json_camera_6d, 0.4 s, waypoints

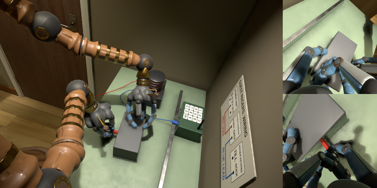R -142 173 906, 34 66 67, -92 8 39, 0, tips 0 35 115, 11 2 177, 0 -7 140, -10 2 177. L -7 142 877, -7 100 3, -24 2 -97, 0, tips 0 -35 115, 22 0 179, 0 7 139, -22 1 179. Base. Camera 832, 13 -69 -72
{"right": {"position": [-0.142, 0.173, 0.906], "rotation": [-0.202, 0.747, -0.633, -0.918, 0.080, 0.388], "gripper": 0.000, "thumb": [0.000, 0.035, 0.115], "index": [0.011, 0.002, 0.177], "middle": [0.000, -0.007, 0.140], "ring": [-0.010, 0.002, 0.177]}, "left": {"position": [-0.007, 0.142, 0.877], "rotation": [0.968, 0.077, -0.240, -0.242, 0.017, -0.970], "gripper": 0.000, "thumb": [0.000, -0.035, 0.115], "index": [0.022, 0.000, 0.179], "middle": [0.000, 0.007, 0.139], "ring": [-0.022, 0.001, 0.179]}, "base": [0.000, 0.000, 0.000]}

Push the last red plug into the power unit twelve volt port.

{"right": {"position": [-0.139, 0.175, 0.905], "rotation": [-0.204, 0.746, -0.634, -0.916, 0.084, 0.392], "gripper": 0.000, "thumb": [0.000, 0.034, 0.120], "index": [0.000, -0.003, 0.171], "middle": [0.000, -0.014, 0.131], "ring": [0.001, -0.003, 0.171]}, "left": {"position": [-0.007, 0.135, 0.869], "rotation": [0.967, 0.079, -0.242, -0.244, 0.020, -0.969], "gripper": 0.000, "thumb": [0.000, -0.034, 0.119], "index": [0.022, -0.001, 0.179], "middle": [0.000, 0.013, 0.131], "ring": [-0.027, -0.005, 0.181]}, "base": [0.000, 0.000, 0.000]}
